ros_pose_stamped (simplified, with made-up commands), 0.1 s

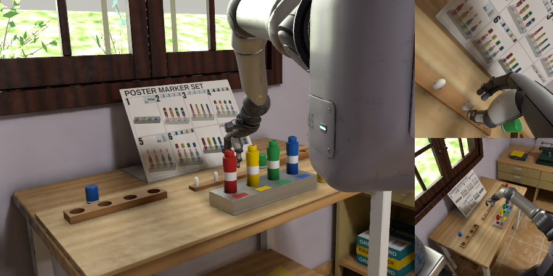R 157 -722 58, 0 0 -100, 46 -89 0, 28, tips 13 19 105, 20 60 105, 6 59 105, -9 34 56. Base. Camera 231 371 365, 0 -98 -21, -100 1 -4
pose: {position: {x: 0.1571, y: -0.7217, z: 0.0585}, orientation: {x: 0.971, y: 0.238, z: 0.002, w: 0.001}}
gripper: {position: 0.0277}
thumb: {thumb_x: 0.0129, thumb_y: 0.0193, thumb_z: 0.1049}
index: {index_x: 0.0196, index_y: 0.0599, index_z: 0.1053}
middle: {middle_x: 0.0055, middle_y: 0.0593, middle_z: 0.1054}
ring: {ring_x: -0.0088, ring_y: 0.0338, ring_z: 0.0559}
base: {forward: 0.0000, left: 0.0000, turn_left: 0.000}

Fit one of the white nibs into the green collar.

pose: {position: {x: 0.1574, y: -0.7217, z: 0.0555}, orientation: {x: 0.971, y: 0.238, z: 0.002, w: 0.000}}
gripper: {position: 0.0245}
thumb: {thumb_x: 0.0130, thumb_y: 0.0233, thumb_z: 0.1039}
index: {index_x: 0.0195, index_y: 0.0589, index_z: 0.1053}
middle: {middle_x: 0.0055, middle_y: 0.0573, middle_z: 0.1054}
ring: {ring_x: -0.0088, ring_y: 0.0338, ring_z: 0.0549}
